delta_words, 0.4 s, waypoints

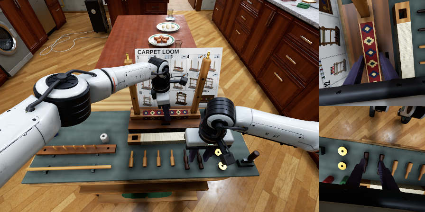R 141 531 215, 0 100 0, -100 0 -3, 40. L 38 546 430, 17 99 1, 3 0 -100, 43. Base. Head 0 49. Camera 613, 0 75 66, 100 0 0

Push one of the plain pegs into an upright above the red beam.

R right 0 tipaway 0 L left 1 up 7 near 1 tipaway 0 open 13 B500500500
